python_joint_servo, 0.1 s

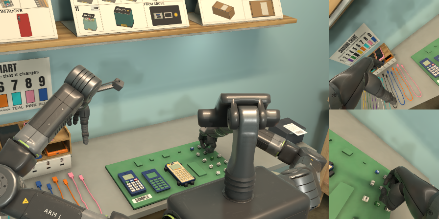R joints 59 56 -46 100 50 -74 37, 564 -335 28, 0 0 -100, 100 -6 0, 0, tips 17 36 106, 18 58 108, 6 43 74, -10 40 66, -21 39 59. L joints 114 49 -67 106 80 -101 53, 480 216 304, 0 0 -100, -100 0 0, 96, tips 15 12 123, 21 -106 124, 4 -106 125, -13 -107 122, -28 -104 102. Torso joints 233. Base. Camera -423 478 864, 76 -46 -46, -49 -87 6
right.servo_j([1.025, 0.986, -0.805, 1.739, 0.876, -1.298, 0.646])
right.gripper.move(0.000)
right.move_thumb(0.017, 0.036, 0.106)
right.move_index(0.018, 0.058, 0.108)
right.move_middle(0.006, 0.043, 0.074)
right.move_ring(-0.010, 0.040, 0.066)
right.move_little(-0.021, 0.039, 0.059)
left.servo_j([1.987, 0.853, -1.174, 1.846, 1.401, -1.767, 0.932])
left.gripper.move(0.096)
left.move_thumb(0.015, 0.012, 0.123)
left.move_index(0.021, -0.106, 0.124)
left.move_middle(0.004, -0.106, 0.125)
left.move_ring(-0.013, -0.107, 0.122)
left.move_little(-0.028, -0.104, 0.102)
torso.move(0.233)
base.move(0.000, 0.000, 0.000)

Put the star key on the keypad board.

right.servo_j([1.022, 0.991, -0.803, 1.734, 0.878, -1.289, 0.640])
right.gripper.move(0.001)
right.move_thumb(0.017, 0.035, 0.106)
right.move_index(0.018, 0.059, 0.108)
right.move_ring(-0.010, 0.040, 0.065)
